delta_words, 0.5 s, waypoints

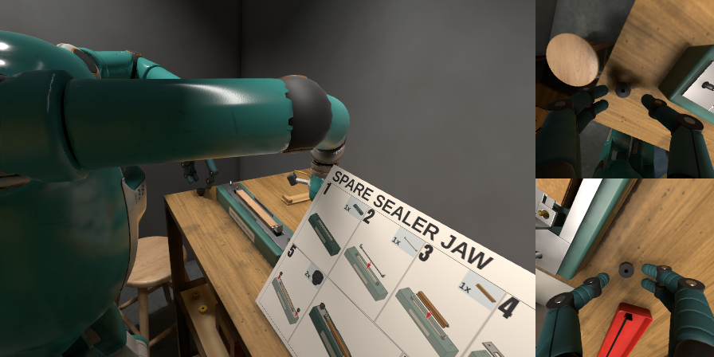R 139 438 665, 0 100 0, 37 0 93, 44, tips 0 -30 145, 12 31 146, -12 31 146. L -181 435 898, 0 100 0, 82 0 -57, 46, tips 0 32 146, 12 -31 147, -12 -31 147. Base. Camera 486, 2 42 91, 100 -5 0

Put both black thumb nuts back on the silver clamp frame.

R right 1 down 28 tipaway 0 open 2t500498501i500500501m500500501 L down 28 tipaway 0 open 1t500500500i500500500m500500500 B500500500
